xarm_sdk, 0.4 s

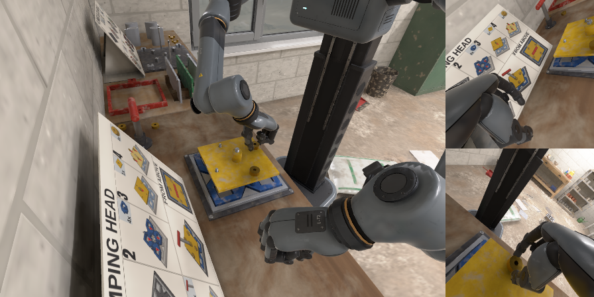R 466 68 863, 1 -1 -100, -96 27 -1, 9, tips 14 28 123, 25 63 123, 6 44 68, -13 40 61. L 687 327 915, 0 0 -100, -57 82 0, 24, tips 17 -19 124, 26 -74 125, 6 -44 75, -13 -41 66. Camera 907 402 1324, -51 -55 -66, -75 66 2
right.set_servo_cartesian([465.6, 68.4, 863.5, -179.5, -0.2, -105.5])
right.set_gripper_position(79)
right.move_thumb(13.7, 28.0, 122.6)
right.move_index(25.0, 63.1, 123.3)
right.move_middle(5.6, 43.8, 68.4)
right.move_ring(-13.2, 40.3, 60.9)
left.set_servo_cartesian([687.5, 326.9, 915.2, 179.9, -0.1, -145.2])
left.set_gripper_position(210)
left.move_thumb(16.7, -18.6, 123.6)
left.move_index(26.0, -73.7, 124.6)
left.move_middle(5.6, -43.7, 74.7)
left.move_ring(-13.1, -40.5, 66.3)

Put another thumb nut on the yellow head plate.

right.set_servo_cartesian([467.5, 64.7, 863.3, -179.7, 0.1, -155.8])
right.set_gripper_position(0)
right.move_thumb(19.7, 44.2, 118.6)
right.move_index(24.1, 51.2, 119.4)
right.move_middle(5.6, 43.8, 64.5)
right.move_ring(-13.3, 41.3, 57.9)
left.set_servo_cartesian([687.1, 326.5, 915.4, 179.9, 0.0, -145.2])
left.set_gripper_position(213)
left.move_thumb(16.6, -18.8, 123.6)
left.move_index(25.7, -73.6, 124.6)
left.move_middle(5.6, -43.7, 74.8)
left.move_ring(-13.3, -40.5, 66.4)
